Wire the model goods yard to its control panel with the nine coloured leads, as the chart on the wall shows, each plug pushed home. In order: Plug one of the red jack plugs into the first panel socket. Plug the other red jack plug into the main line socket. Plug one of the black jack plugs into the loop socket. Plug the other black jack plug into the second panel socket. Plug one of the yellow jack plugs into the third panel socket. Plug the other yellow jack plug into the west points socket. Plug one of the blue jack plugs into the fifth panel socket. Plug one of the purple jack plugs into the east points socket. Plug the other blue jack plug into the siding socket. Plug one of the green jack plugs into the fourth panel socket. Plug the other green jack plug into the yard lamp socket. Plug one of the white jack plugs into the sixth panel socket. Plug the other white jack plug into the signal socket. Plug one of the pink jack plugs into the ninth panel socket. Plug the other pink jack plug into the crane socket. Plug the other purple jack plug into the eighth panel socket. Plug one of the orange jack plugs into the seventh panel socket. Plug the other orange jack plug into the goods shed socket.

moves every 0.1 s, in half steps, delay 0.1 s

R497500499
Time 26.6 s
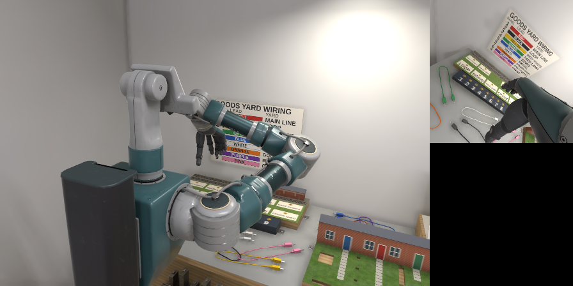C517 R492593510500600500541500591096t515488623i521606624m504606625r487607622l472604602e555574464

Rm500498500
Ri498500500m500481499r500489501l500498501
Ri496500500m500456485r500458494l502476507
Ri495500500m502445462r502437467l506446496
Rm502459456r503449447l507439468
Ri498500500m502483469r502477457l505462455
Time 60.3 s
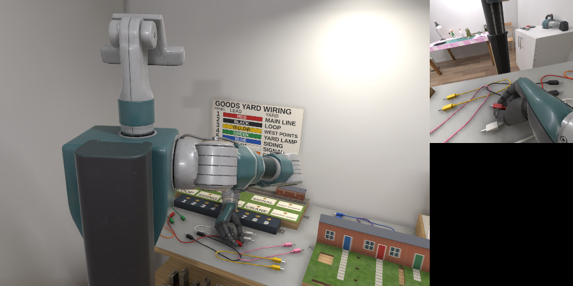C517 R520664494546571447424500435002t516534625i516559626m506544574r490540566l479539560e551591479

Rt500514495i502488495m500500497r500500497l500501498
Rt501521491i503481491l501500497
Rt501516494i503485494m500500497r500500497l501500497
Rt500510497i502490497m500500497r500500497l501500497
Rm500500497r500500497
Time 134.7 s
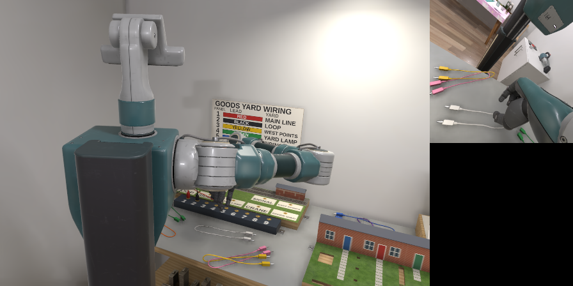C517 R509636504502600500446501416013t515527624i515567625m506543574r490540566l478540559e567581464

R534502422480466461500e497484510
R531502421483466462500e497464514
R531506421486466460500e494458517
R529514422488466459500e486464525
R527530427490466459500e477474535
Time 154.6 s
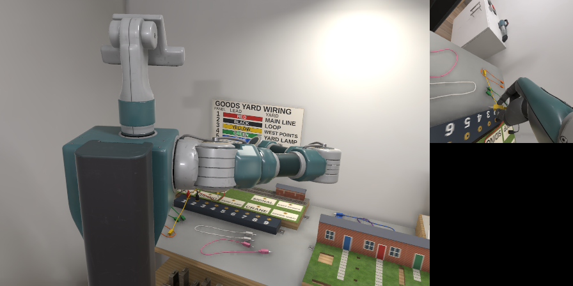C517 R504633530472592526411485457000t512535624i516556626m507545563r490543555l478542551e571577459

R540498409464480473500i503482492
R540498409465480471500i500483493
R540500409465480471500
R538502412465482471500t509516495
R537504413467482470500
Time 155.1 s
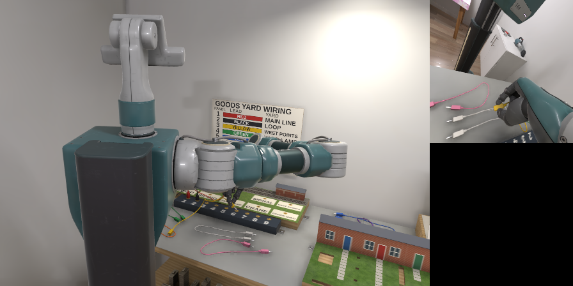C517 R516634505494600492417491445000t508537623i518556626m507545563r490543555l478542551e573572456

R535510415469482469500e501494497
R533520420469482469500e499498503
R529540431468482468500e492512514
R523560439470484467500e483524528
R517576450472484468500
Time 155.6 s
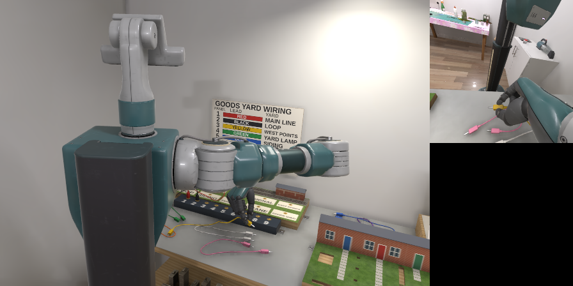C517 R527638483525591466425496434000t512536624i517556626m507545563r490543555l478542551e573572455

R513584456475486469500
R510578466481488473500
R508566476488492481500
R500546485494496490500
R497530493t506516495i501485494
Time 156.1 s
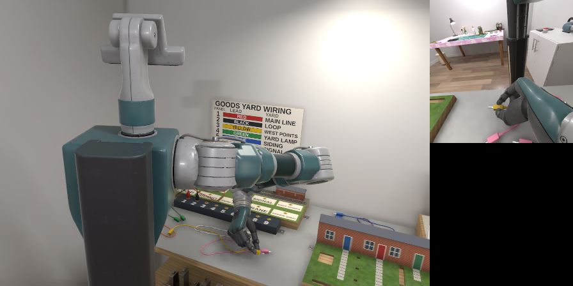C517 R532658473551572453432500426000t512536624i517556626m507545563r490543555l478542551e566582464

R497518497t506514496i501486495
R497512499t506509497i501492497
Rr500500501
Rt503510497
hold
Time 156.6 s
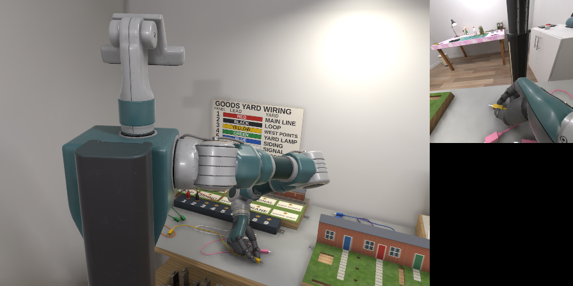C517 R532663472552571453433500426001t515535624i516557626m507545563r490543556l478542551e565585466

hold
R499500498t501509497m500500501
Rt501507498i501493498
R499500498499500498500t500502499i500498499m500499500
Rt501500500i500501500m500500499
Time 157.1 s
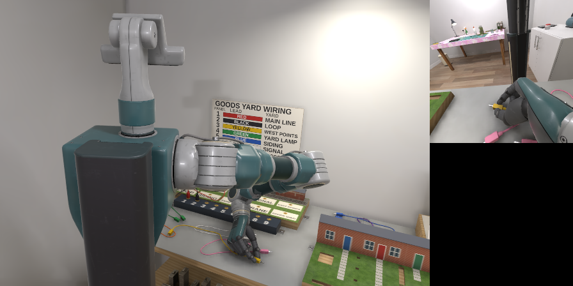C517 R532663472552571453433500426001t514535624i517557626m507545563r490543556l478542551e565585466

Rt501499500i500501500
Rt501498500i500502500
Rt500497500i500502500
Rt500495500i499507500m500500502r500499501l500499501
R497498499t500495500i499507500r500499502
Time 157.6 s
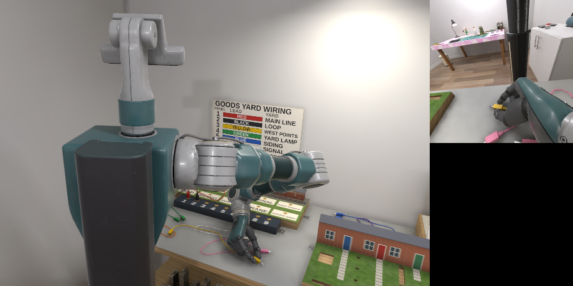C517 R532663472553571453433500426005t515532624i517560626m507545563r490543556l478542551e565585466

Rm500499507r500499503l501498505
Ri499502499m500499504r500498507l501499503
Rm500499507l501499506
Rm499500505r500501503
R497498499m499500505r500500502l500499504
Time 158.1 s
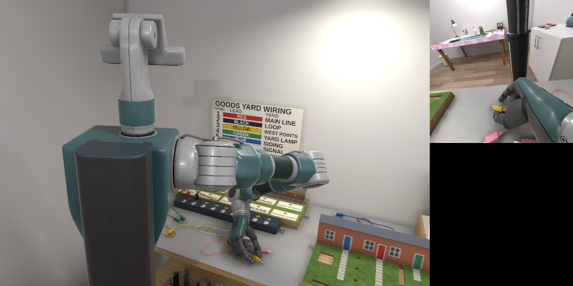C517 R532663472553571453433500426013t515527624i515566625m507544569r490541563l479540556e565585466

R494488502r500500502
R488476507r500499502
R483474511m500500501e496486512
R482478514
R488486509
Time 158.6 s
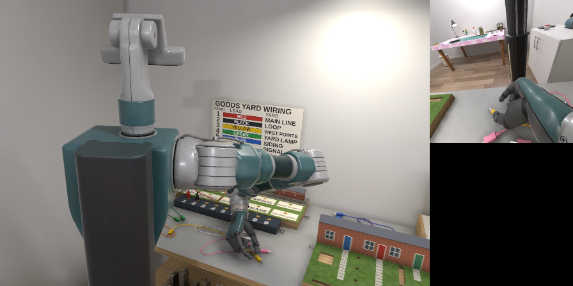C517 R530659473553571453433500426013t515527624i515567625m506543574r490541566l478539560e564583467

hold
hold
hold
hold
R500502500500508500500
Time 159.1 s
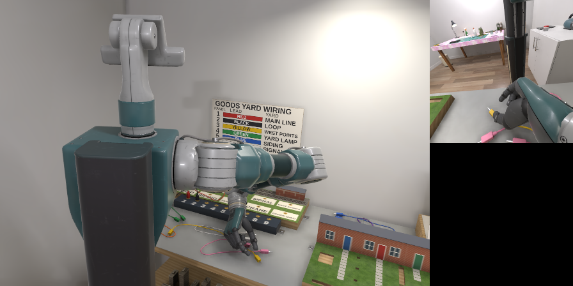C517 R529658475553571453433500426013t515527624i515567625m506543574r490540566l478539560e564583468

R504504500500520500500
R513506499500532500500
R519508499500542500500
R521510498500548500500
R519510499502548499500
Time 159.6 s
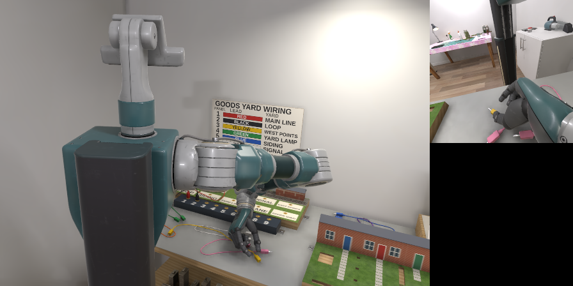C517 R531659475541570442418500442013t515527624i515567625m506543574r490540566l478539560e567583463

R514512499502538499500
R508516499500524500500
R502516499500512500500
R497512499
R497506499
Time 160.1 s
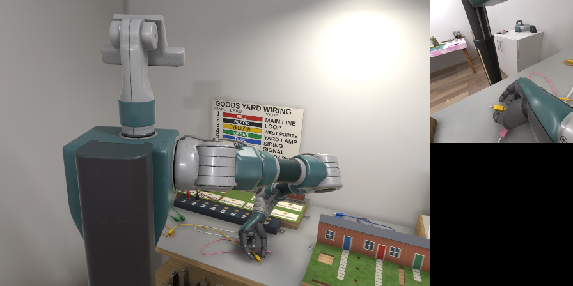C517 R534663474522570433405500469013t515527624i515567625m506543574r490540566l478539560e571584457

hold
hold
R499500496510500503500
R500498496517500504500e513486480
R500498496512500504500t499501500
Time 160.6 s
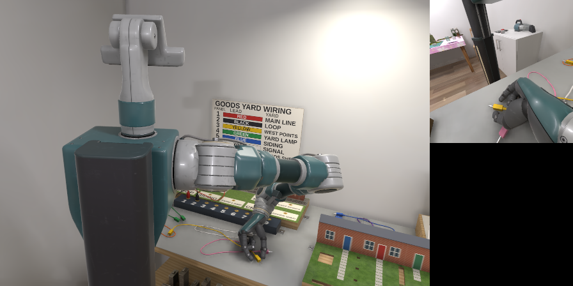C517 R534664475521574436405500469013t516527624i515567625m506543574r490540566l478539560e571584456

Rt500507499i501493499m500500499r500500499l501501499
Rt500512497i501488497m500500497r500500497l501500497
Rt499499500i500501500m500501500r500500501l501500500
Rt499494501m500500501r500500501l500500501
Rt499491502i499507502m500500502r500500502
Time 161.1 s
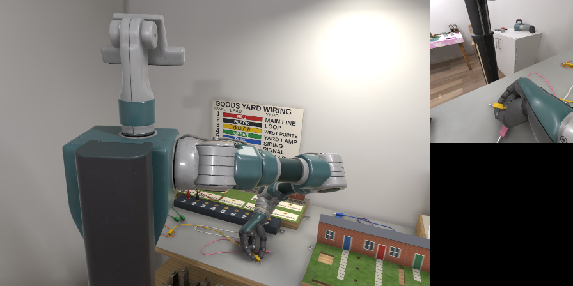C517 R534664475520576439405500469005t516533623i516562624m506544573r490540565l479539558e572582454

Rt499498501i499500501
Rt499504500i500497500
R499502498t499506500i500495500
Ri500494500
Rt499505500i500495500
Rt499504500i501494500
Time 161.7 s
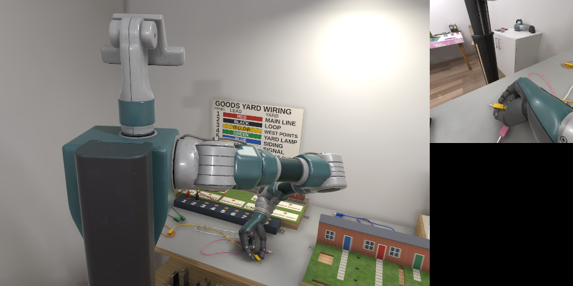C517 R534664475520576439405500469005t516533625i515563626m506543574r490540566l479539559e572582454

Rt499505500i501493500
Rt499502499i500498499
Rt499508497i501491496m500500499r500500499l500500499
Rt501516494i503483493m500500497r500500497l500500497
Rt501522491i504479491l501500497
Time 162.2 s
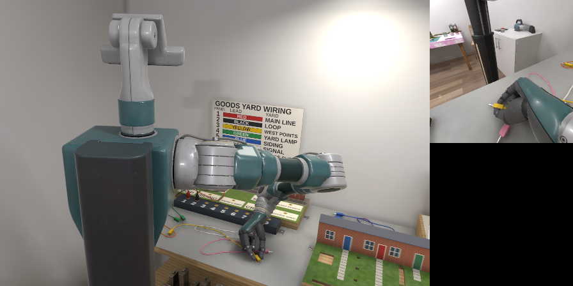C517 R534664475520576439405500469001t516535625i516558626m506543574r490540566l479539559e572582454

Rm500500497r500500497
Rm500500497r500500497l501501498
Rt501520492m500500497l501500498
Rm500500497r500500497l500500498
Rm500500497r500500497l500500498
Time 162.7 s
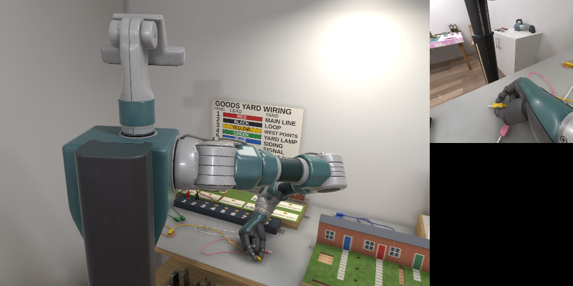C517 R534664475520576439405500469000t516537624i522557626m506544569r490540561l479540555e572582454

hold
Rt501513495i497485493m500500501r500500501l501500500
Rt499500499i495497498m500500505l500500503
Rt499492501i495507500m500500506r500501505l500499503
Rt499490501i498509500m500500503r500500504
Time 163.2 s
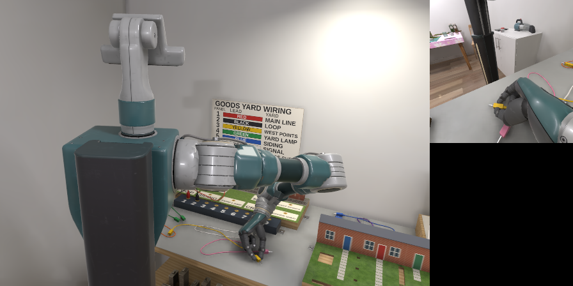C517 R534664474520576439405500469000t516536624i517559625m506543570r490540561l479540555e572582454

Rt499490501i498509500m500500502r500500504l500500502
Rt498491500i498507500m500500502l500500502
Rt497493500i498505500r500500502
R497498499l500500502
R498492501t498500500i499502500
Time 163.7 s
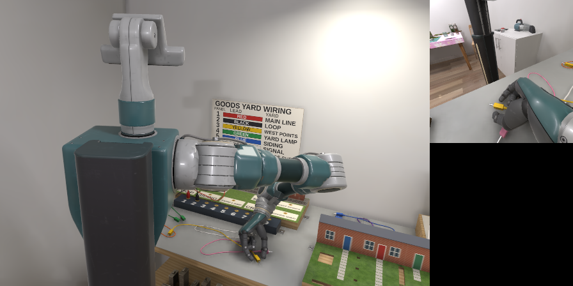C517 R534664474520576439405500469015t516526624i515567625m506544574r490540566l478539558e572582454

R497484503t500511498i501491498m500500499r500500499l501500500
R495472509t502521495i503482495m500500497r500500497l501500497
R491466514t502521494i503481494m500500497
R491472516t500494502i499506502m500500502r500500501l500500501
R491480514t499486504m500500502l500500502
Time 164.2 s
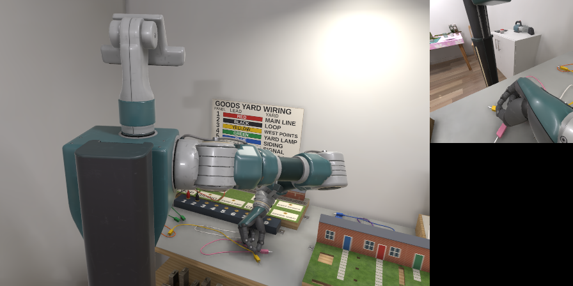C517 R533658477520577439405500469000t516542620i517553621m506544571r491540563l479539557e573581454

R494490507m500500502
Rm500500501l500500501
hold
hold
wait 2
R500508489497498499500
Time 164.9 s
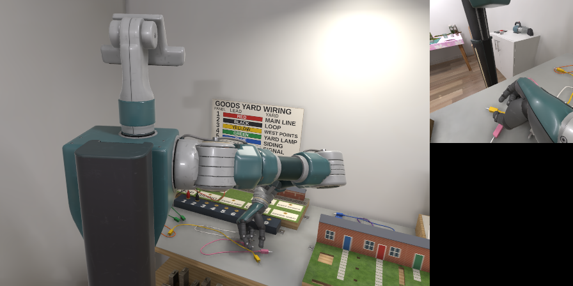C517 R533656479520576439405500469012t515527624i515565625m506543574r491540566l479539559e572580455

R502518482492494497500
R502528478488494496500
R502532482490494495500e488514518
R501526487e491508514
R500514496
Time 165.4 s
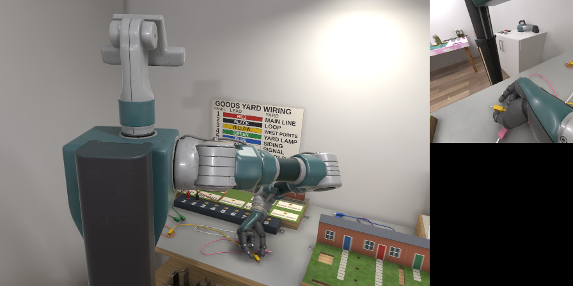C517 R534662475525571434406500465012t515527624i515565625m506543574r491540566l479539559e570583458

R497506499500500500500
hold
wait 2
Rt499505500i500497501
hold
R499502498t499505500i500496500
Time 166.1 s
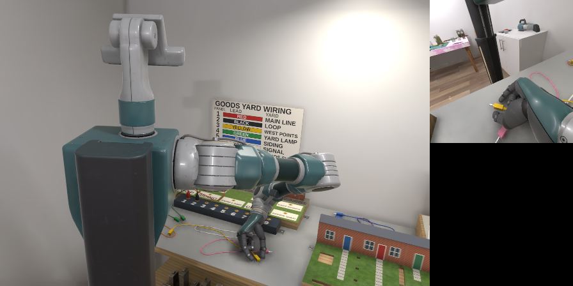C517 R534664475525571434406500465012t516528624i515565625m506543574r491540566l479539559e570584459

R499502498t500505500i501493500
Ri501493500
Rt499505500i501494500
Rt499505500i501492500
Rt499509498i501490497m500500499
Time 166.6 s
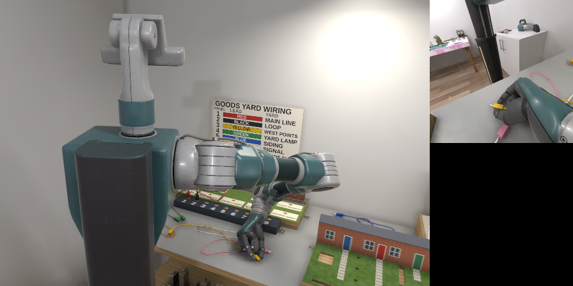C517 R534664475525571434406500465002t516534625i516559626m506543574r491540566l479539559e570584459

Rt500518494i503481493m500500497r500500497l500500498
Rt501525490i504474489l501500497
Rm500500497
Ri504475489m500500497r500500497l501501497
Rm500500497
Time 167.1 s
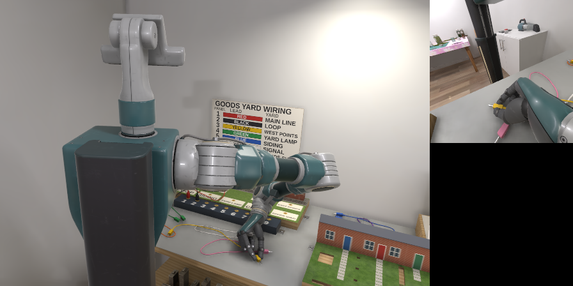C517 R534664475525571434406500465000t517535625i517556627m506544571r491540563l479539557e570584459

R497496497m500500497r499500497l500500498
R497488497m500500497r499500497l500500498
R494470502505500502500t501521492i504478491m500500497l500500498
R493450509512500504500t501515495i503484494m500500497r500501497l500501498
R488430520520502507500t500513496i502487495m500500497l500501498
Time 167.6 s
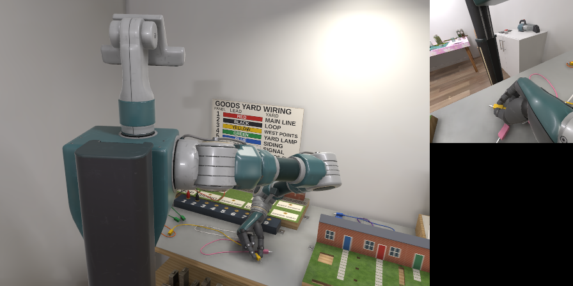C517 R534661475525572435406500465000t515535625i516556626m507544566r490540559l479540553e571582457

R481418529528502511500
R476414537536502514500m500501498r500501499l500501499
R474416543540500514500t501513496
R470428550540500514500t501514496i502485495r500502499e512466480
R463448560540502514500t501513496i502486496e505476491
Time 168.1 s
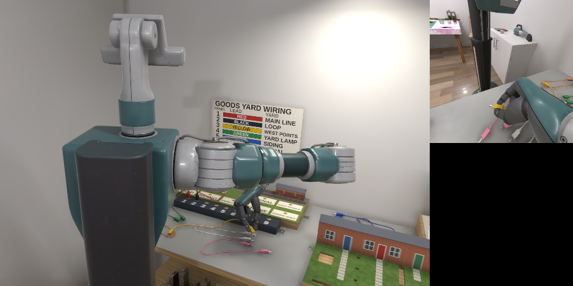C517 R529641485516589458406500465001t515535625i516557626m507545563r490541556l478541551e576573448

R458468568541502516500
R456484575541502516500
R455494582542502514500t501515495i503484494
R453500583542502514500t501517494i503481493
R451504582543500515500t502520493i504480492
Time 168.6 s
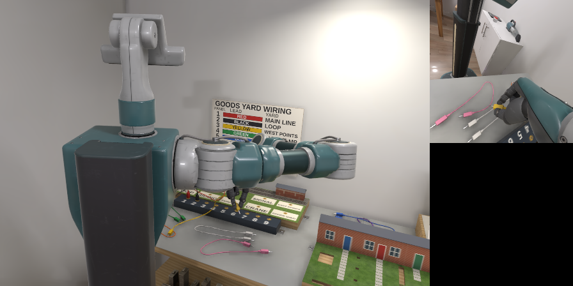C517 R518633505502600494406500467001t515535625i516556627m507545563r490543556l478541551e576571450

R452504579543500515500t502522492i504478491e489510521
R452502579543502515500t503524491i503476489e489508521
R452502579544502515500i499475488
R452506579544502513500t508524491i502475489
R450508580544502513500t509524491i504476489
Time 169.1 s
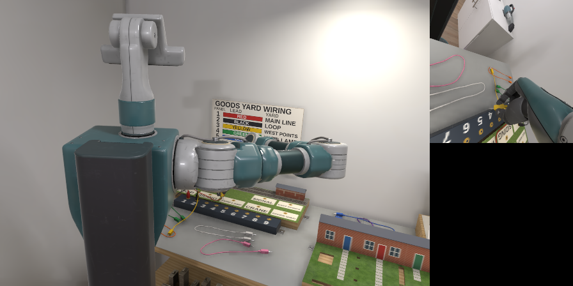C517 R504634529489594532405500468000t511536625i516556626m507545563r490543556l478541551e573574456

R454520574542502514500
R458536564539500512500
R472548548532500511500
R483554528524502508500e486544503
R492548512515502505500e491532499
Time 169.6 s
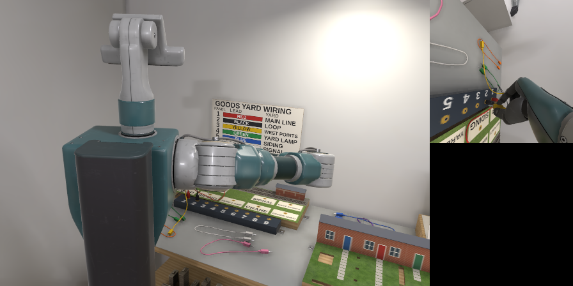C517 R493640549479576562405500468000t516535625i516556626m507545563r490543556l478541551e567584462

R494532502507500502500t502522492i504479492
R496516500t501515495i502486495
R497506499t500513496i502488496
hold
Ri502487495
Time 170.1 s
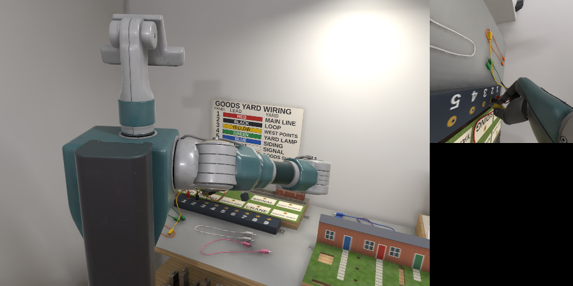C517 R492647551478571567405500469001t517535625i516556627m507545563r490543556l478541551e566589462

Ri502486495
hold
hold
Rt501516495i503484494
Ri503483494
hold
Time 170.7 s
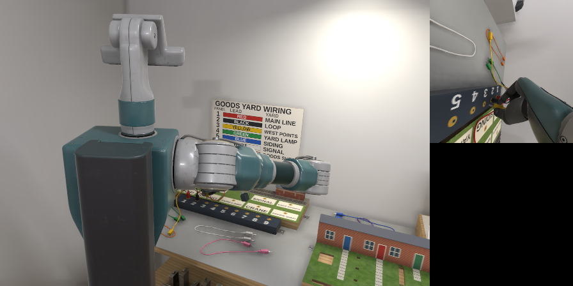C517 R492647551478571567405500469001t516535625i516556626m507545563r490543556l478541551e566589462

hold
hold
R499506496503500503500
R502512493505500507500t500515495i502485494
R500514496505500507500
R497510499t500514495i502486495
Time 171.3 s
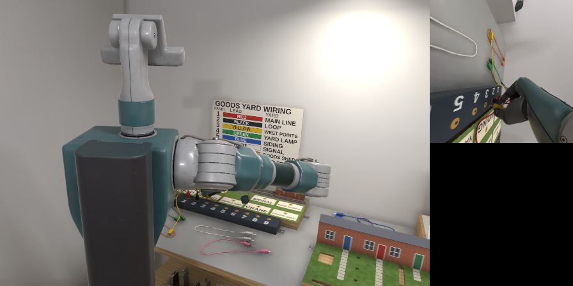C517 R493649551476569568405498469001t516535625i516556626m507545563r490543556l478541551e566591461

R494508500500500500500t501514496
R494504502
R494502502t501513496
R494500502
R494500500
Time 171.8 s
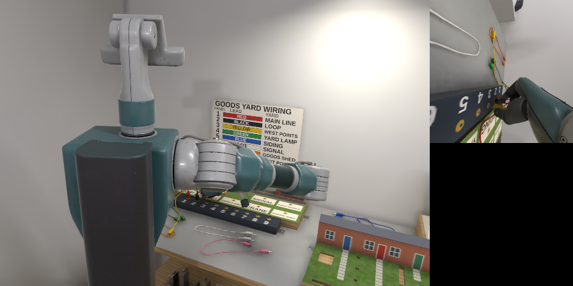C517 R492651552476568569405497469001t515535625i516557626m507545563r490543556l478541551e565593461

R496502500
R499504496
R502504493
R504504494t503515495i503484494
Rt503517494i503482493
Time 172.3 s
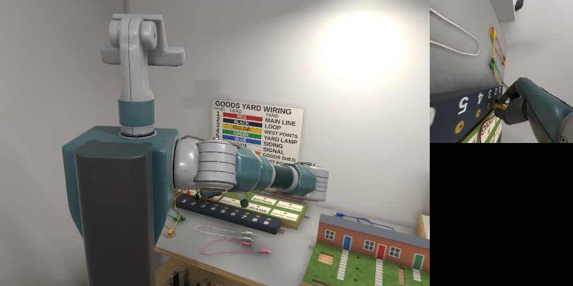C517 R492651552475568569405497469001t514535625i516557626m507545563r490543556l478541551e565593461

Rt503519493i504479492
Rt503521492i504477491
R499500498t503524491i505474489
R499490498
R497480499
